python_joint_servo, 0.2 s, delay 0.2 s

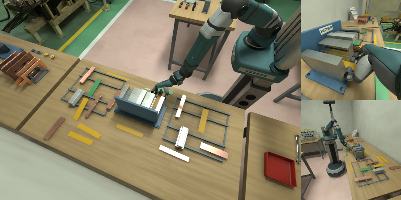R joints -43 57 107 -36 58, 488 455 57, -3 68 -74, 100 1 -3, 11, tips 17 29 107, 18 64 108, 7 45 63. Torso joints 743. Base. Camera 355 898 842, 19 -46 -87, -93 -38 -1
arm.servo_j([-0.757, 0.987, 1.863, -0.628, 1.015])
arm.gripper.move(0.011)
arm.move_thumb(0.017, 0.029, 0.107)
arm.move_index(0.018, 0.064, 0.108)
arm.move_middle(0.007, 0.045, 0.063)
torso.move(0.743)
base.move(0.000, 0.000, 0.000)

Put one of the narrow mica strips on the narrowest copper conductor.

arm.servo_j([-0.756, 0.986, 1.864, -0.628, 1.014])
arm.gripper.move(0.013)
arm.move_thumb(0.017, 0.026, 0.107)
arm.move_index(0.018, 0.066, 0.108)
arm.move_middle(0.007, 0.045, 0.062)
